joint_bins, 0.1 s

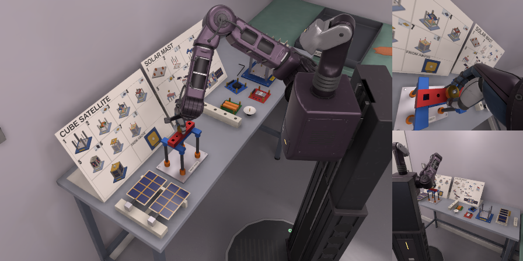R joints 123 14 -138 113 93 -78 156, 454 -119 189, -1 1 -100, 35 -94 -1, 23, tips 12 15 105, 20 51 106, 5 50 105, -8 36 47, -18 35 43. Torso joints 736. Base. Camera 347 788 1099, 4 -70 -71, -100 -6 0

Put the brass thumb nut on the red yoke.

132 131 127 142 108 137 115 93 128 126 128 128 130 128 128 130 128 128 128 128 128 128 128 128 128 128 128
